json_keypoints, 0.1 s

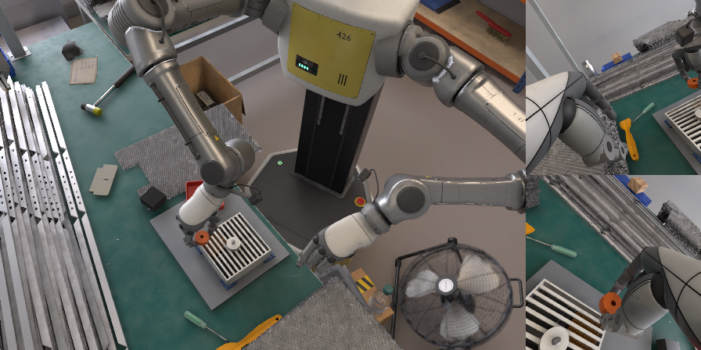R 634 -42 102, 0 -1 -100, 93 -36 0, 16, tips 15 29 134, 16 73 135, 7 48 68, -12 47 60. L 590 212 197, 24 -30 -92, -87 35 -34, 23, tips 14 -23 134, 16 -78 135, 7 -47 80, -11 -43 71. Base. Camera 977 303 1026, -51 -28 -82, -51 86 2
{"right": {"points": [633.9, -41.0, 221.9, 617.3, -35.5, 101.8, 650.7, -48.5, 101.9], "thumb": [15.0, 28.8, 134.1], "index": [16.3, 73.3, 135.2], "middle": [6.7, 48.4, 67.9], "ring": [-11.5, 46.9, 60.2]}, "left": {"points": [561.5, 247.9, 307.9, 571.3, 219.8, 189.7, 608.7, 204.6, 204.1], "thumb": [14.1, -23.4, 134.0], "index": [16.4, -78.0, 135.5], "middle": [6.9, -46.9, 80.3], "ring": [-10.9, -43.5, 71.5]}, "base": [0.0, 0.0, 0.000]}

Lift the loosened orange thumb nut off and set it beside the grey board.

{"right": {"points": [664.5, -82.6, 218.8, 654.4, -80.8, 98.8, 674.7, -86.5, 98.8], "thumb": [15.0, 39.8, 132.1], "index": [17.3, 64.2, 132.5], "middle": [6.7, 48.1, 67.6], "ring": [-11.6, 47.0, 60.3]}, "left": {"points": [567.8, 190.5, 301.0, 570.5, 171.1, 180.6, 609.1, 155.2, 191.8], "thumb": [14.0, -23.3, 134.3], "index": [16.3, -78.2, 135.5], "middle": [6.8, -46.9, 80.7], "ring": [-11.1, -43.5, 71.7]}}
